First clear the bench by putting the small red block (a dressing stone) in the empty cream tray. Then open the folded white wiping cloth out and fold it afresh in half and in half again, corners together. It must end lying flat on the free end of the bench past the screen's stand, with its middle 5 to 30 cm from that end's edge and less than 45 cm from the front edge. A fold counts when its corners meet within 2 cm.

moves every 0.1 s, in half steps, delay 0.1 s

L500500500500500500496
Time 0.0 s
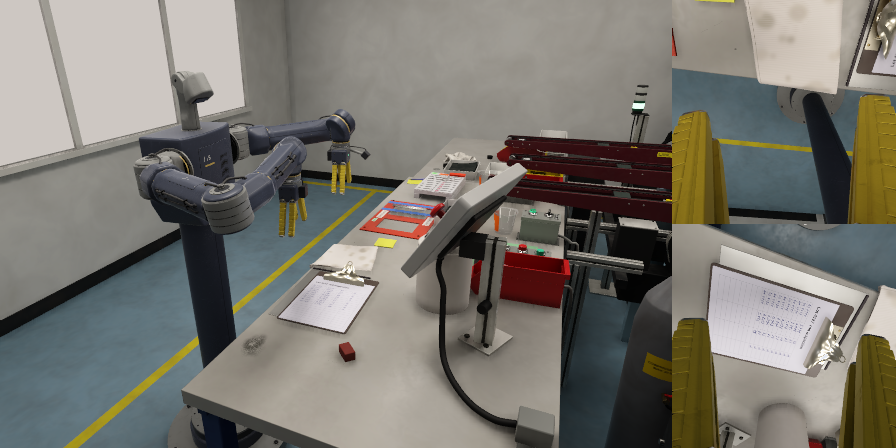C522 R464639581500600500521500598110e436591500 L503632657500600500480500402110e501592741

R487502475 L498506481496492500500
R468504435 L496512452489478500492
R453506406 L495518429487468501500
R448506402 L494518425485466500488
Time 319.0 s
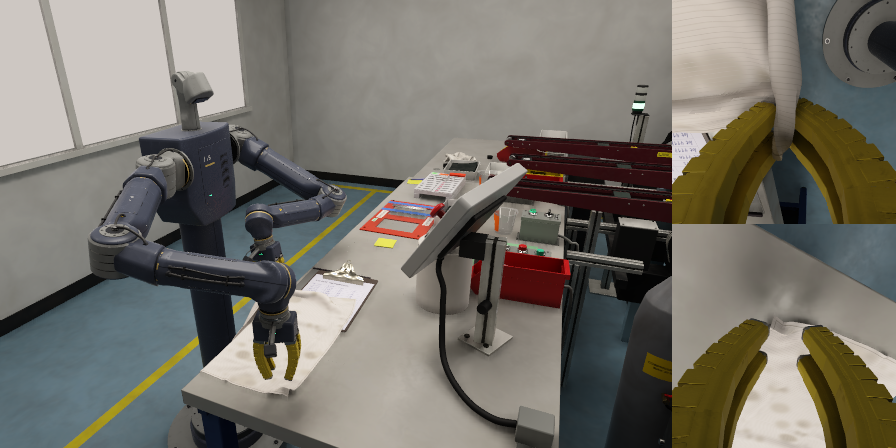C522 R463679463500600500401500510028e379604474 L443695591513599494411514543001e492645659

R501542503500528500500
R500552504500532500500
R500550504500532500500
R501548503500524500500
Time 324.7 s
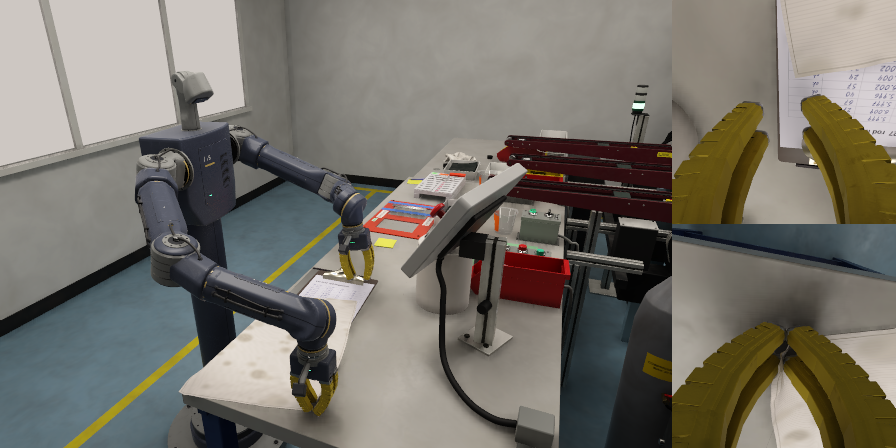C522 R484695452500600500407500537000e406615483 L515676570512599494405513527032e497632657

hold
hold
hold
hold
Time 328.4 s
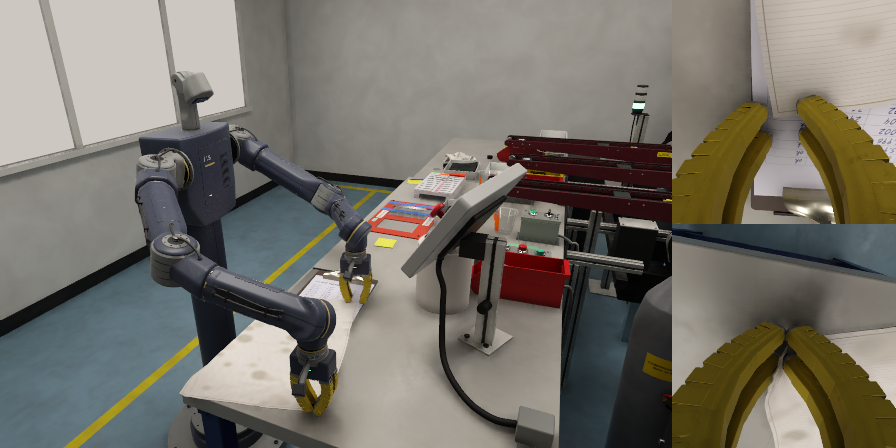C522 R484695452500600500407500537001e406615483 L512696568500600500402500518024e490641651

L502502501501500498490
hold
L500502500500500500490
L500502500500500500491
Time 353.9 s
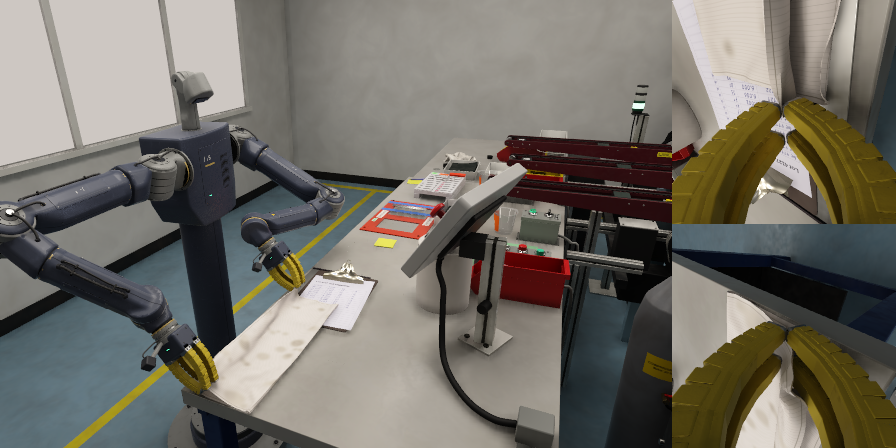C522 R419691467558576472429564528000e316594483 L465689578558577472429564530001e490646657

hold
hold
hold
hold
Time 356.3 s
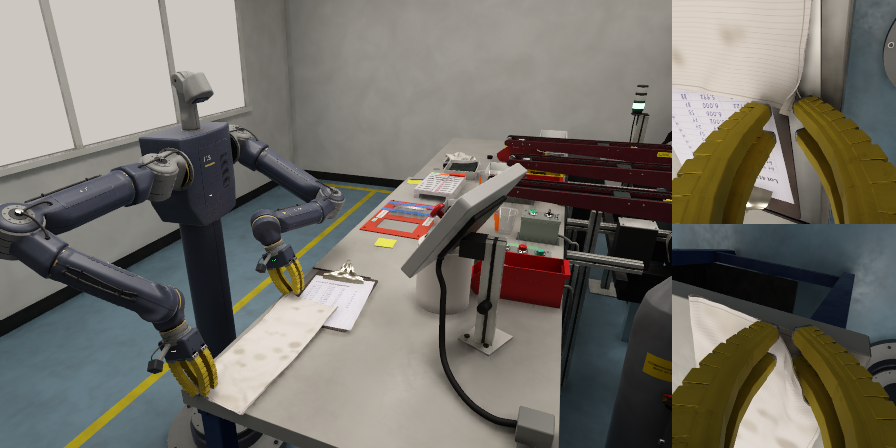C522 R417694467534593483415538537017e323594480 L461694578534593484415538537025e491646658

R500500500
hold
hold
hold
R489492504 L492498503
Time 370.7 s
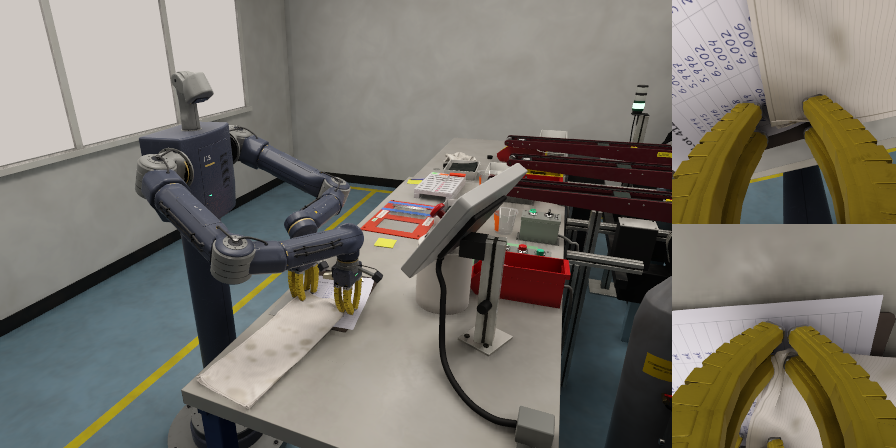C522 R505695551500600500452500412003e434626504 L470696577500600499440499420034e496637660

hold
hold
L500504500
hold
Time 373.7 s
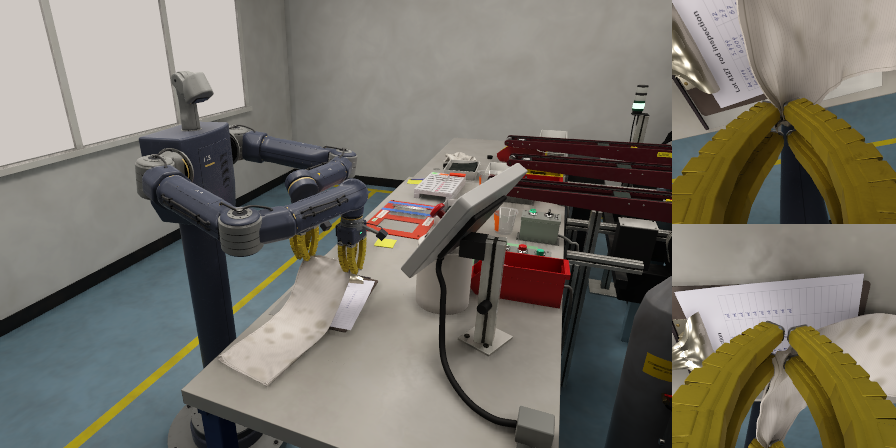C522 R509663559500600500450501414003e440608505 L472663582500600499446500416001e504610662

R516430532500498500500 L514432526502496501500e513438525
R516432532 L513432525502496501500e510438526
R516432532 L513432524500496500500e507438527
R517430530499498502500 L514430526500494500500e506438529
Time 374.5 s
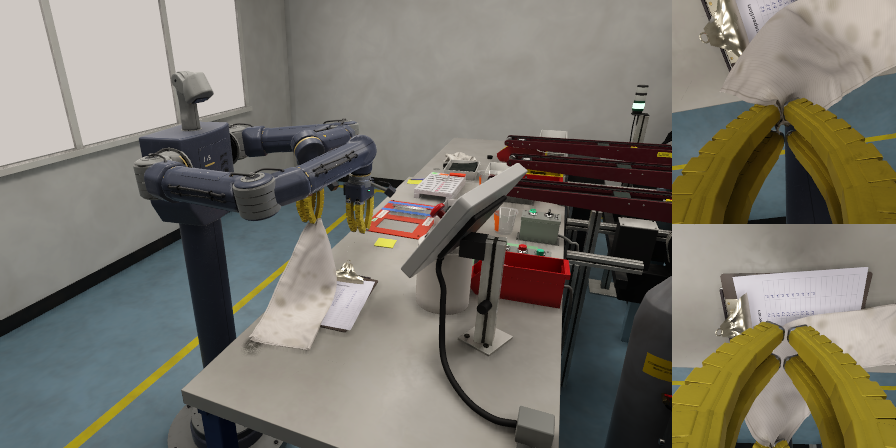C522 R516637571500600500451500413003e450590516 L477637592500600499450499413001e507586673

hold
hold
hold
hold
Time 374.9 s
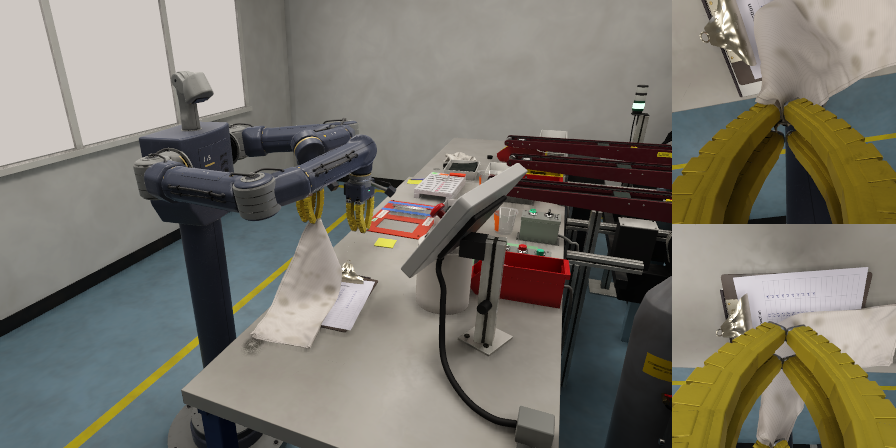C522 R516637570500600500451500413000e450590516 L477637592500600500450500413001e507586673

hold
hold
hold
hold
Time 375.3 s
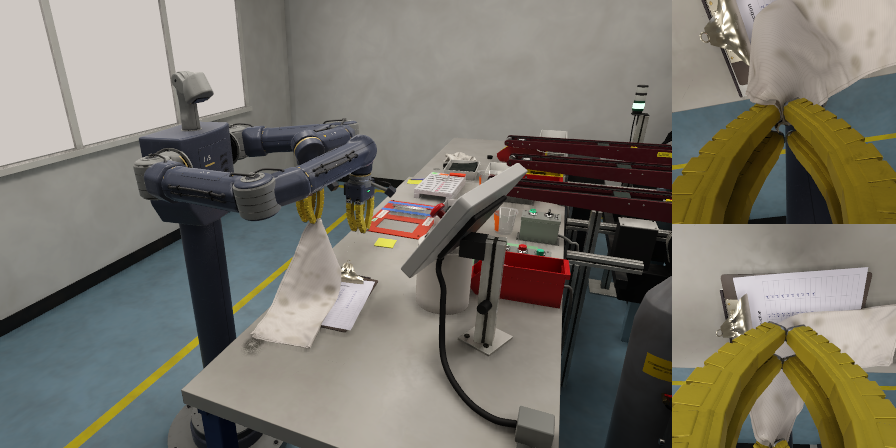C522 R516637570500600500451500413000e450590516 L477637592500600500450500413001e507586673

hold
hold
hold
hold
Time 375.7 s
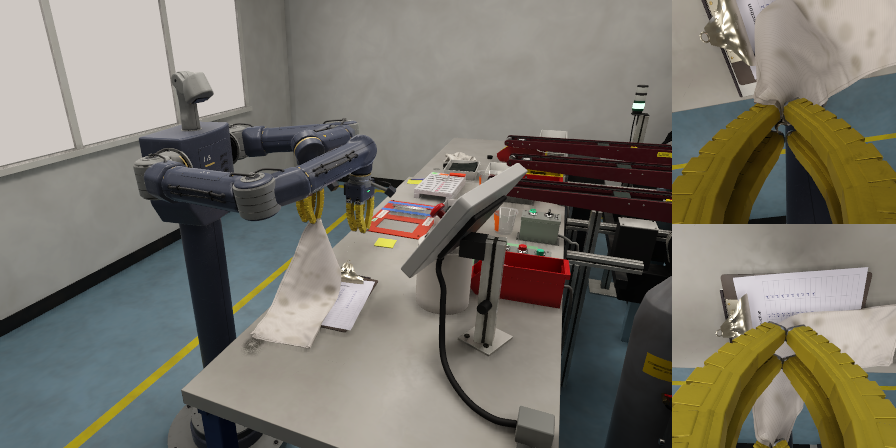C522 R516637570500600500451500413000e450590516 L477637592500600500450500413001e507586673

hold
hold
hold
hold
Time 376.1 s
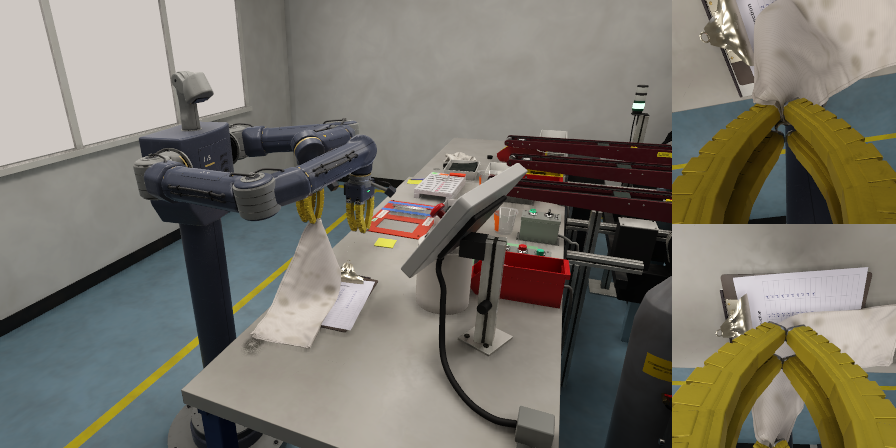C522 R516637570500600500451500413000e450590516 L477637592500600500450500413001e507586673

hold
hold
hold
hold
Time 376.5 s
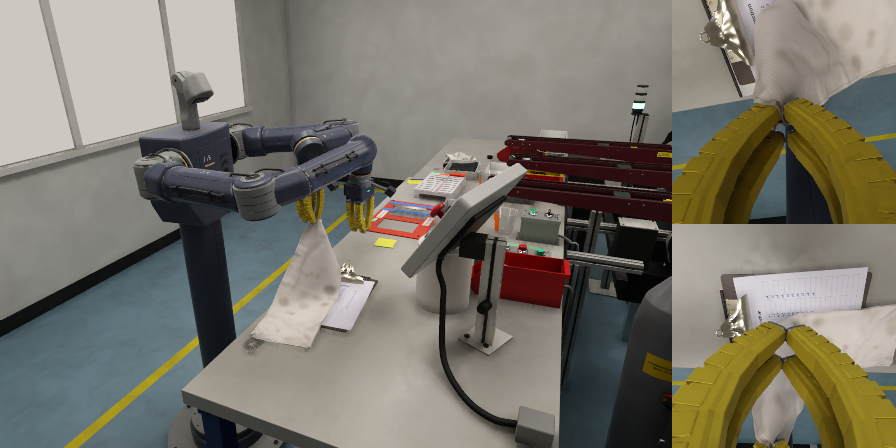C522 R516637570500600500451500413000e450590516 L477637592500600500450500413001e507586673

hold
hold
hold
hold
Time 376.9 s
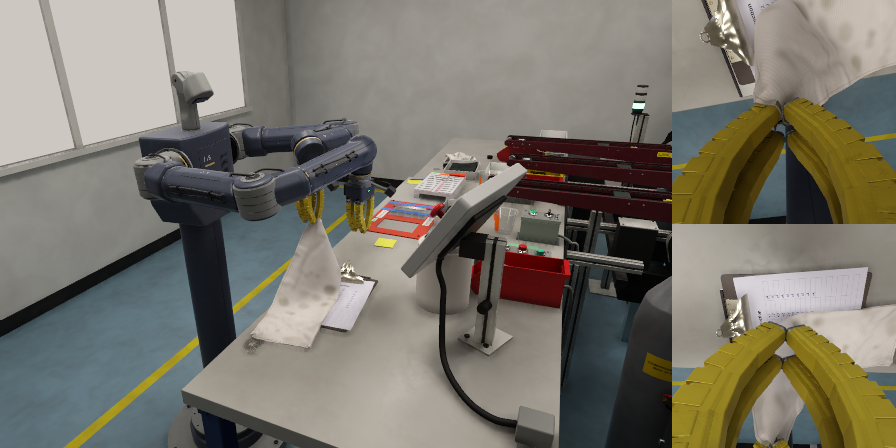C522 R516637570500600500451500413000e450590516 L477637592500600500450500413001e507586673

hold
hold
hold
hold
hold
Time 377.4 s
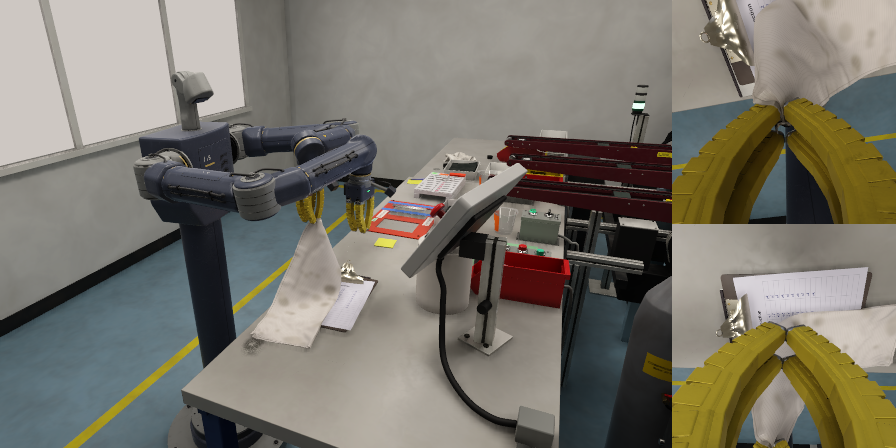C522 R516637570500600500451500413000e450590516 L477637592500600500450500413001e507586673

hold
hold
hold
hold
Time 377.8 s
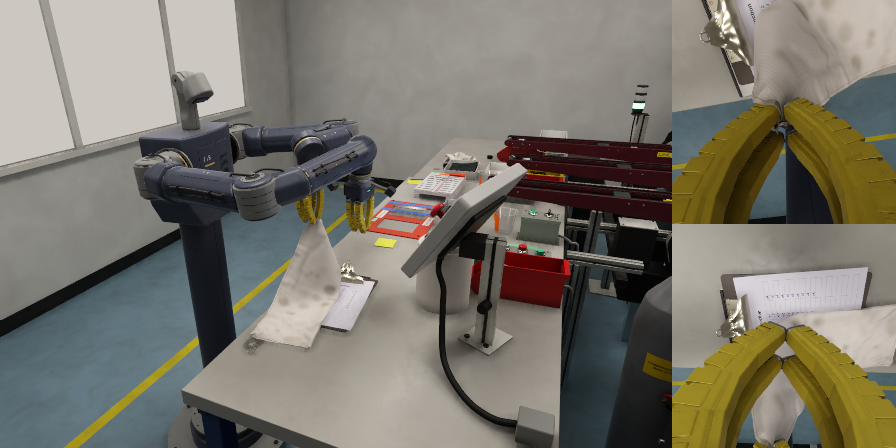C522 R516637570500600500451500413000e450590516 L478637592500600500450500413001e507586673

hold
hold
hold
hold
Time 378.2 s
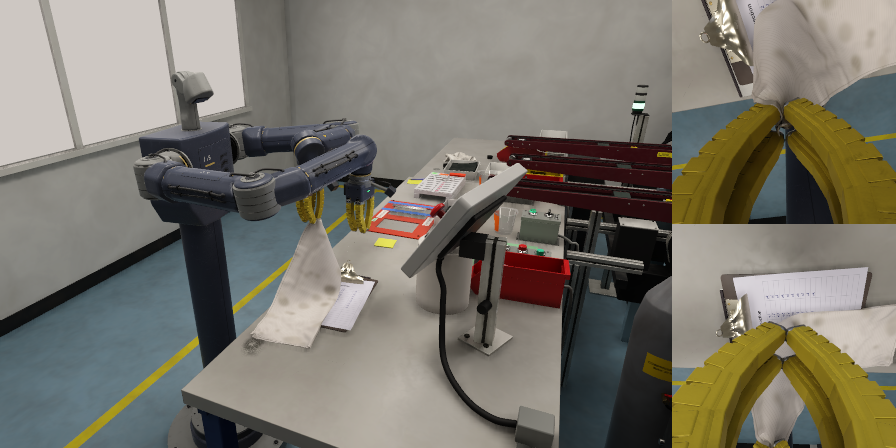C522 R516637570500600500451500413000e450590516 L477637592500600500450500413001e507586673

hold
hold
hold
hold
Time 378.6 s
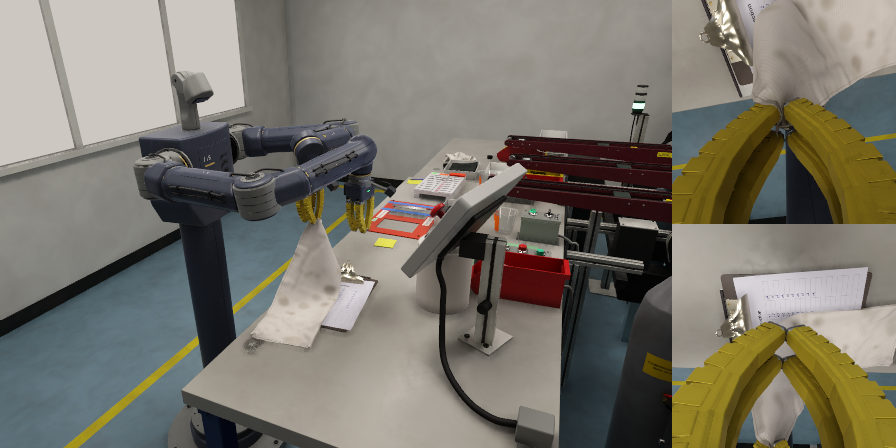C522 R516637570500600500451500413000e450590516 L477637592500600499450500413001e507586673

hold
hold
hold
hold
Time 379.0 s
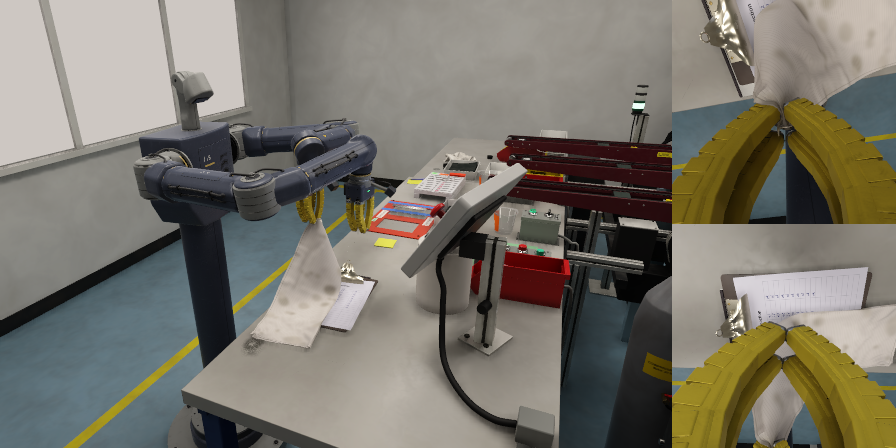C522 R516637570500600500451500413000e450590516 L477637592500600500450500413001e507586673

hold
hold
hold
hold
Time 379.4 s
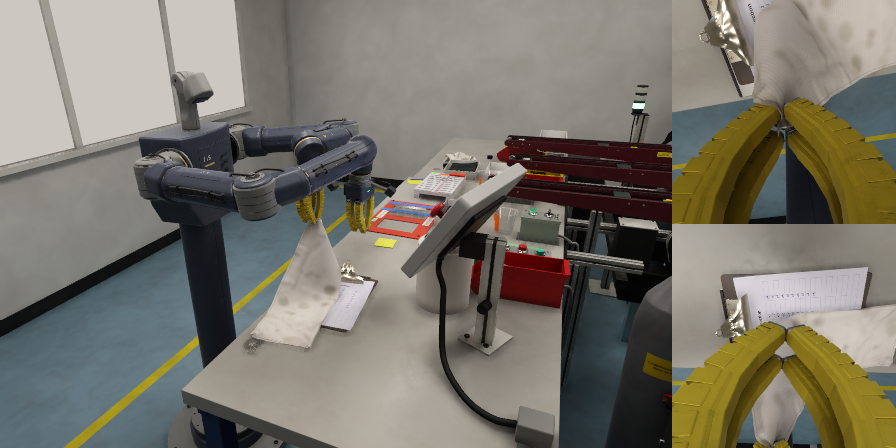C522 R516637570500600500451500413000e450590516 L478637592500600500450500413001e507586673

hold
hold
hold
hold
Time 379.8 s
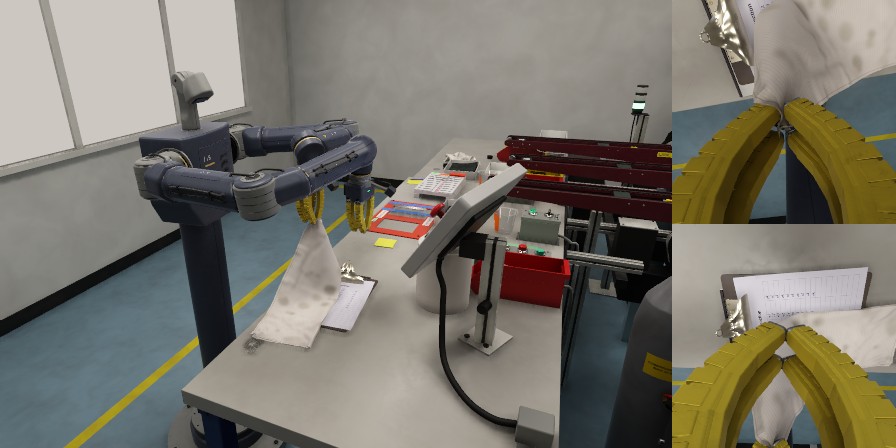C522 R516637570500600500451500413000e450590516 L478637592500600500450500413001e507586673

hold
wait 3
R480502456500500500510
R462504415500500500517
R453506391
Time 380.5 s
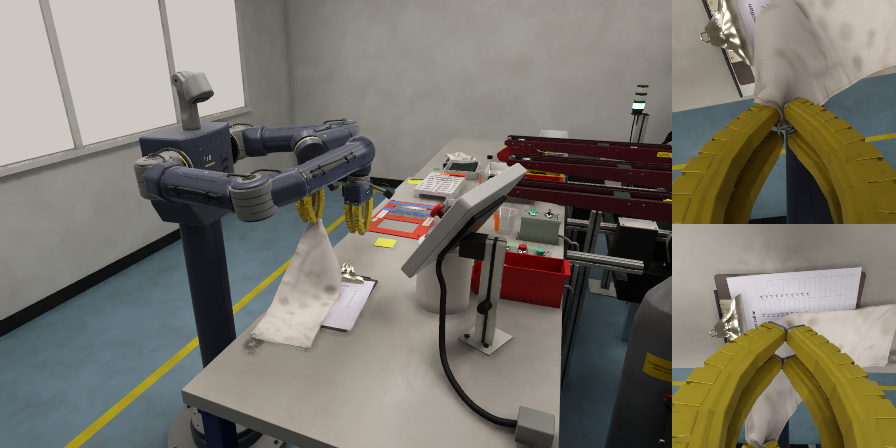C522 R513637564500600500451500413000e448590513 L478637592500600499450500413001e507586673

R453506395500500500525 L502500496
R454506398 L516506474496498500500
R455506396500500500521 L527512446492498499500
R455508396 L534516434490498498500
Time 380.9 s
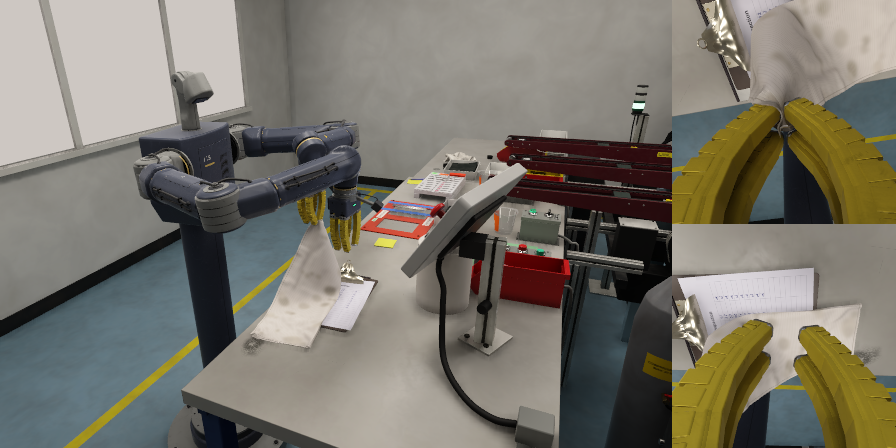C522 R503638542501600500451501413029e432590498 L480638588500600498451498413001e507587672

R452510397499498502500 L534514434487498499500e493546468
R455510396 L532514433486498498500
R458512395 L532518433486498498500
R455512396500498500500 L527520431486498498500
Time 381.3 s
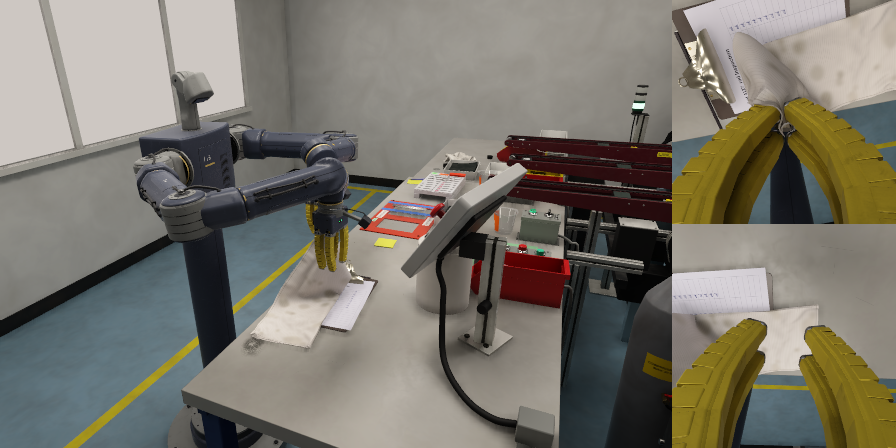C522 R494640520500600500452500412032e416590487 L487641574501599490452491413002e506595664

R455512396 L521522430484498497500
R456514399500496500500 L513526429485498495500e482556463
R456516403 L508528429482498496500
R454518407497498501500 L502530428482498496500
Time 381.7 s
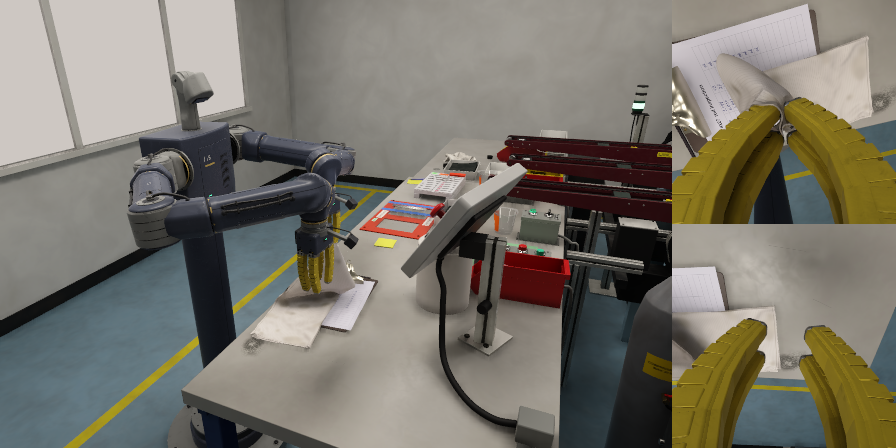C522 R484643497500600501454501411032e401591480 L491646559502598480453483414002e502605656

R455518411497498501500 L496532426480498495500
R455520416498496499500 L490536425480498495500
R455524420 L487538426479496497500
R453526424500498500500 L481538430479496497500
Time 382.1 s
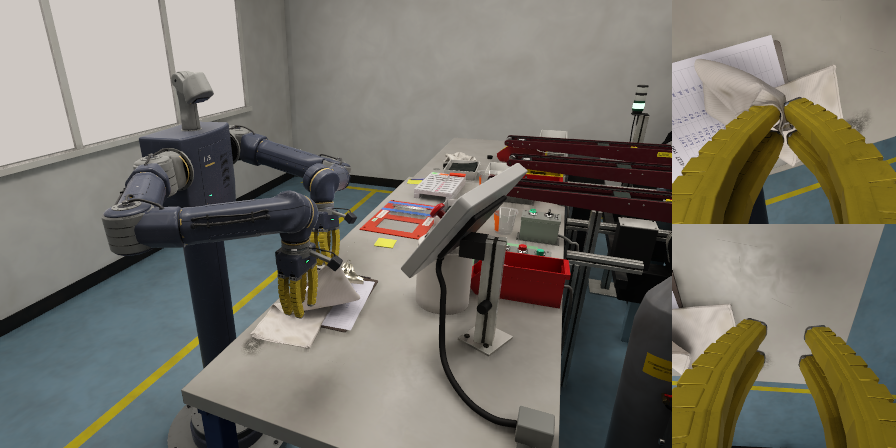C522 R474648478500600500456500410032e389592476 L490653543505594468453473416002e497616647

R457524430500496500500 L475538434479496497500e467560472
R474514455 L470540440481496498500e466560474
R491504485 L466540445483498499500
L461540451484498501500
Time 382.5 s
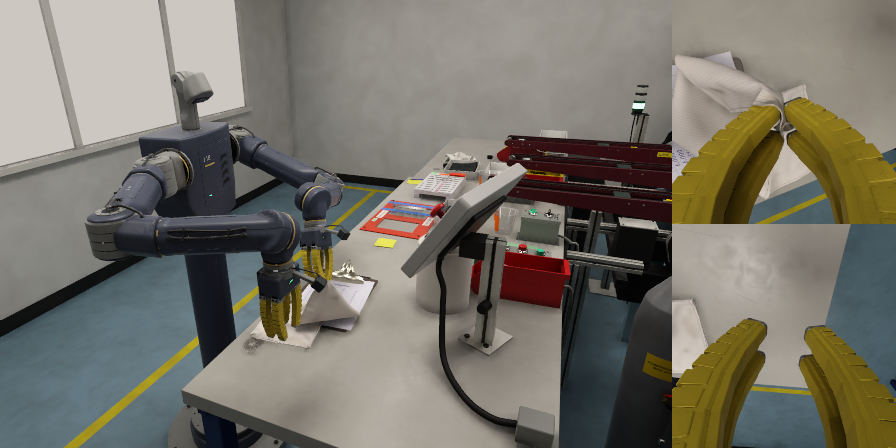C522 R467652466500600501457501410032e381594474 L484662530506590456455463419002e490627640

L456542456484496501500
R500500500 L452542461486496502500
L450540469490498502500
L449538477492498503500
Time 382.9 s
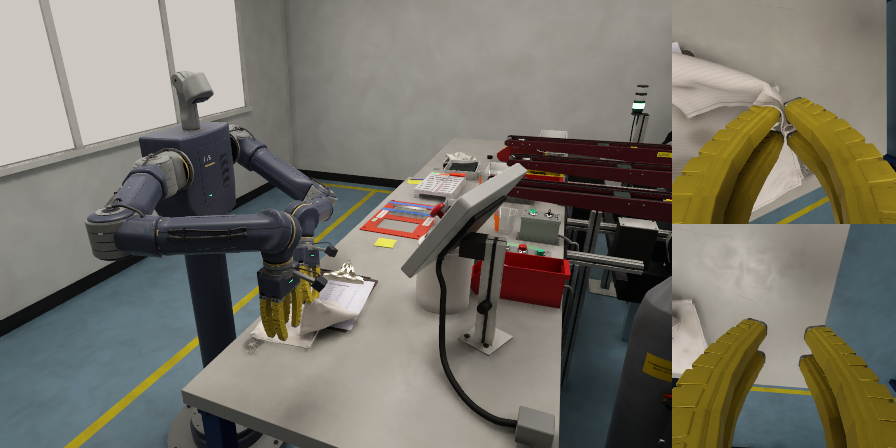C522 R467652467500600500457500410032e381594474 L475671521506585448458455422002e483637636

L450536484496498505500
L449534492499498506500
L448534498504498506500
L447532505506500507500
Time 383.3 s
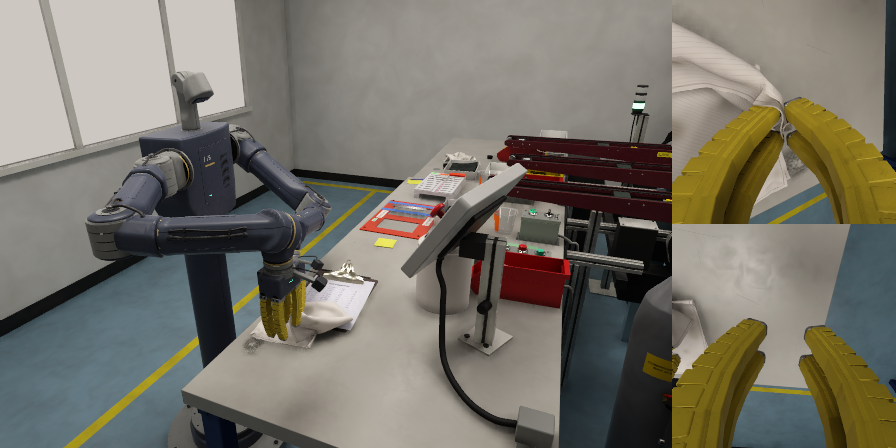C522 R467652467500600500457500410032e381594474 L464679518504584446460452422002e477644634

L448530507506500507500
L451528511507500508500
L452526513510500507500
L458522516511500505500
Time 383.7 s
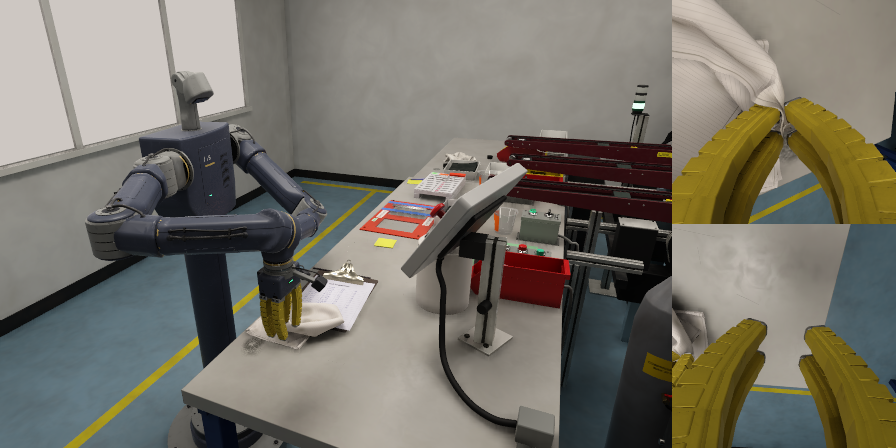C522 R467652467500600500457500410032e381594474 L453685520500587450463454419002e473648632

L461522518511500505500
L463520518512498503500
L465518519512498503500
L464518521512500503500
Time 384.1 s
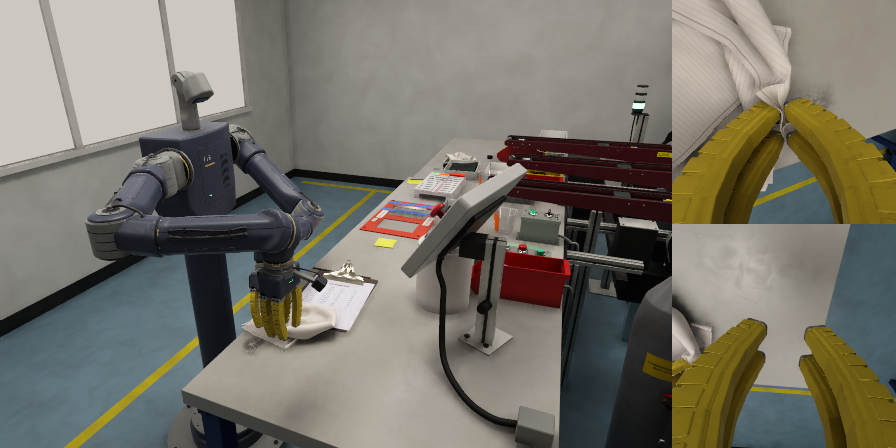C522 R467652467500600500457500410032e381594474 L445689523498590457465459416001e471649631

L467518520510500502500
L479510512
L492504503504500502500
hold
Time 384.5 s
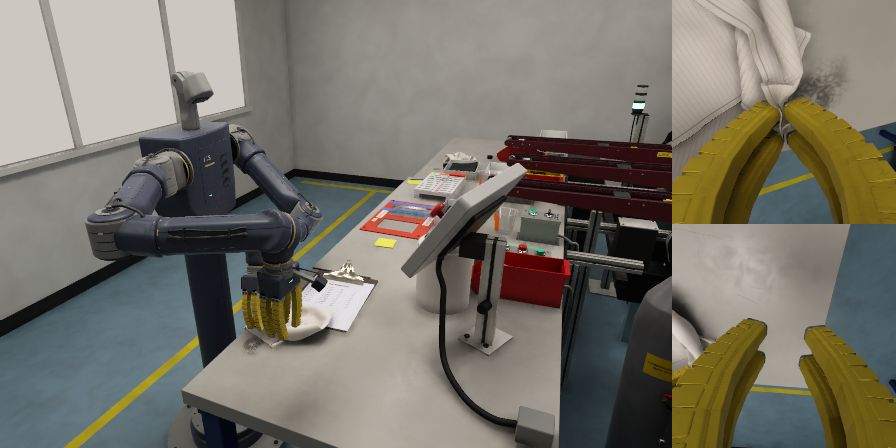C522 R467652467500600500457500410032e381594474 L439692527497593462466463413001e469650630

hold
hold
hold
hold
L515470511503504497500
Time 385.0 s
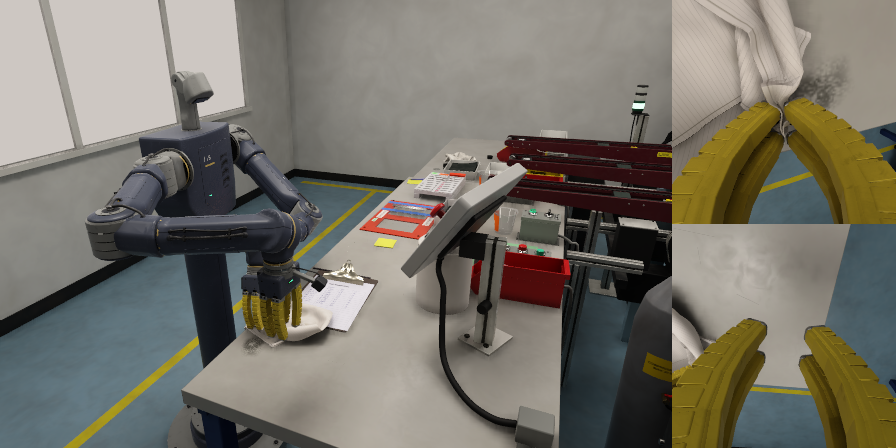C522 R467652467500600500457500410032e381594474 L440692527496593463466464413001e469650629

L528438521508506497500
L534424526512508497500
L533426528512508497500
L538430533512508497500
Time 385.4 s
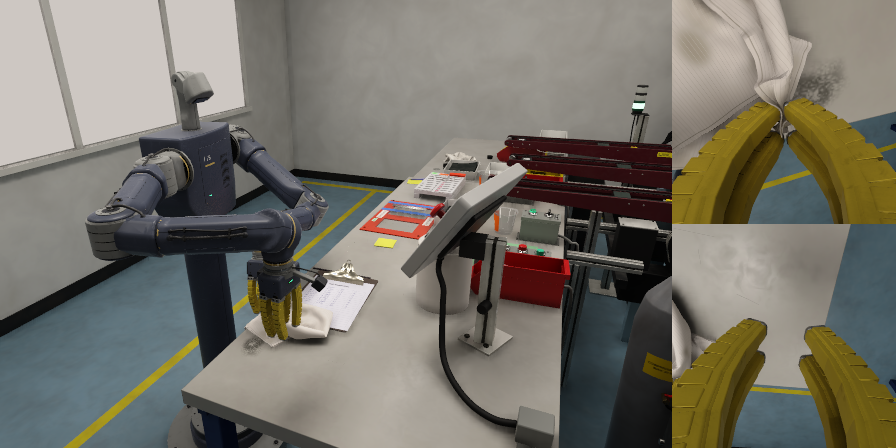C522 R467652467500600500457501410032e381594474 L445680531497595468461470413001e475641629

R499502506499502502500 L542434539512508497500
R491518533499510502500 L545438542512510497500
R483536562500518500500 L548444548512510497500e539444524
R477544575500520500500 L553448557514508498500e541448532
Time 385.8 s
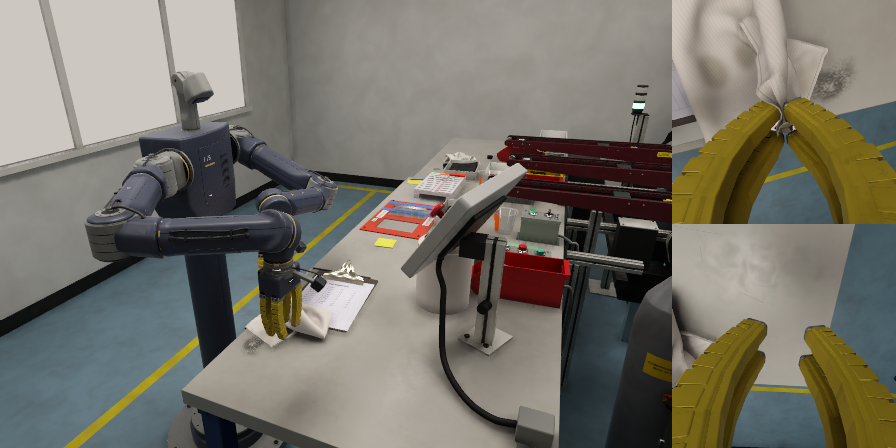C522 R466654472500600500453500412032e380594474 L454666540498597476455478414001e484628632

R476544577500522500500 L556454561514508498500
R479544576500522500500 L555454562512510497500
R477544575503520499500 L555456562512510499500
R479546570503518499500 L557462563513508499500e535456544
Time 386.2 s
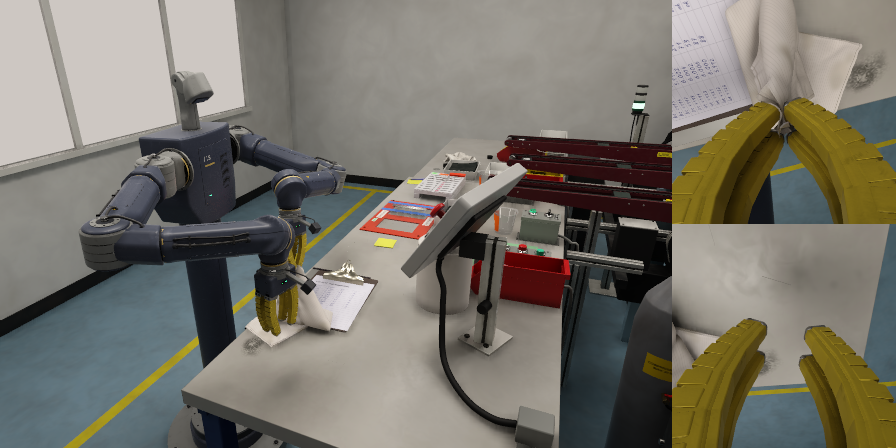C522 R461664488500600499439499420032e376599474 L466656553499599484449486415001e493617640

R482546560502516501500 L557470563513508499500
R485546552502512501500 L557480563512508499500
R488546545502510501500 L556486565510508498500
R488546541500508500500 L556492565510506498500e524488555
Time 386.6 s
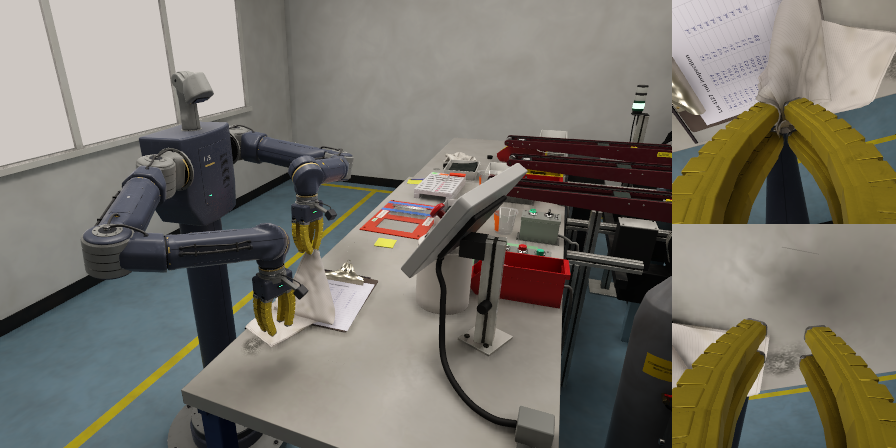C522 R457674501500600500431500427032e376604474 L477651566499600493444493418002e500608651

R490546537500508500500 L556498565510506498500
R490546537500508500500 L556504565509506500500
R491544533501506498500 L553502562507506499500
R493528521 L534502537
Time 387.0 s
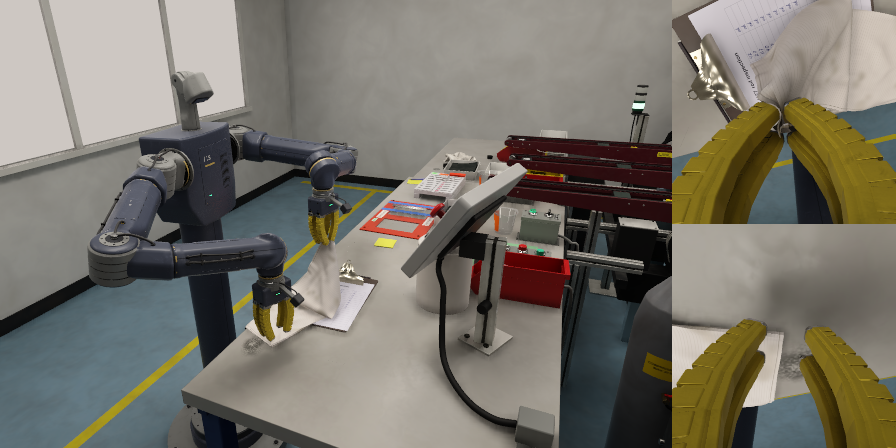C522 R455684509500600499427500432032e377609474 L489650580499600498440498420002e505606663

R497510507502502501500 L510500511
L500500500503500499500
hold
hold
